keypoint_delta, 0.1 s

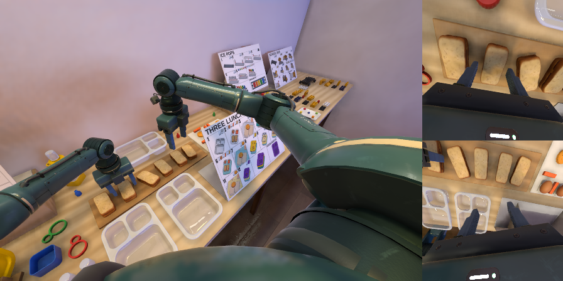R -121 378 431, 0 100 0, 41 0 91, 62. L -335 538 337, 0 100 0, 75 0 66, 62. Base. Head -34 41. Camera 583, 0 66 75, 100 0 0

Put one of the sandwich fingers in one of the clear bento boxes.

L500504500484500487514500513
